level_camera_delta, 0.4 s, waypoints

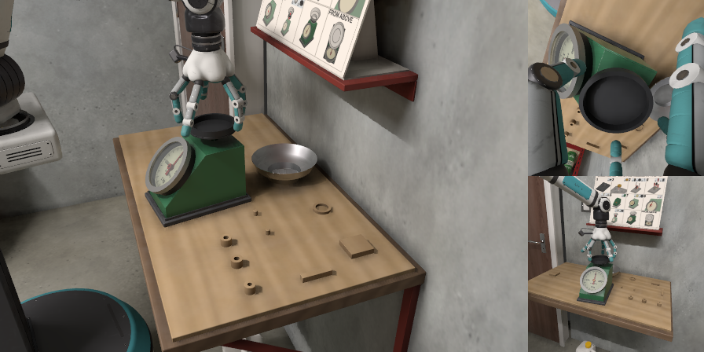R -118 398 953, 0 100 -1, 100 0 -3, 127, tips 0 -71 147, 108 -35 134, 42 58 146, -42 58 146, -112 -37 129. Base. Camera 604, -1 50 87, 100 1 0

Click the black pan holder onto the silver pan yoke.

R499512500500500500497t500499500i505499495m498498500r502497500l500500500 B500500500
